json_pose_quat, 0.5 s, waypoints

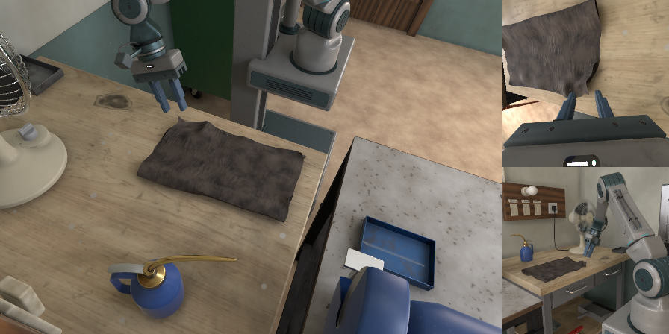R -179 -495 60, 38 -14 -92, -92 -16 -36, 36. Camera 162 -979 590, -16 59 -79, 93 36 8
{"arm": {"position": [-0.179, -0.495, 0.060], "rotation": [0.075, -0.736, 0.645, -0.191], "gripper": 0.036}}

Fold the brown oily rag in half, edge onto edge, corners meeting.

{"arm": {"position": [-0.178, -0.491, 0.060], "rotation": [0.140, -0.596, 0.754, -0.237], "gripper": 0.048}}
